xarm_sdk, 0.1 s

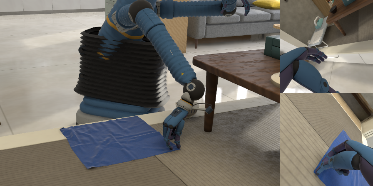R 642 -1037 18, 2 3 -100, -59 -81 -3, 6, tips 17 27 144, 15 62 142, 6 34 81, -9 31 70. L 703 -27 426, 0 0 -100, -100 0 0, 116, tips 15 27 139, 23 -111 142, 6 -111 142, -10 -112 137. Camera 993 -2520 749, -31 90 -32, 94 33 2
right.set_servo_cartesian([641.6, -1037.1, 18.3, -178.2, 0.0, -36.1])
right.set_gripper_position(43)
right.move_thumb(17.1, 27.2, 144.3)
right.move_index(14.9, 62.0, 142.1)
right.move_middle(6.1, 34.3, 81.3)
right.move_ring(-8.8, 31.5, 70.2)
left.set_servo_cartesian([703.2, -27.5, 426.3, 179.9, -0.1, -90.0])
left.set_gripper_position(850)
left.move_thumb(15.2, 26.8, 138.8)
left.move_index(23.0, -110.9, 142.2)
left.move_middle(6.0, -110.9, 142.1)
left.move_ring(-10.5, -111.6, 137.4)

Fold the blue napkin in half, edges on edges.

right.set_servo_cartesian([642.0, -1036.9, 13.4, -178.2, -0.1, -36.1])
right.set_gripper_position(55)
right.move_thumb(15.3, 21.0, 142.4)
right.move_index(15.1, 61.7, 142.4)
right.move_middle(6.2, 34.6, 81.4)
right.move_ring(-8.8, 31.5, 70.3)
left.set_servo_cartesian([702.6, -27.9, 426.5, 179.9, -0.1, -89.9])
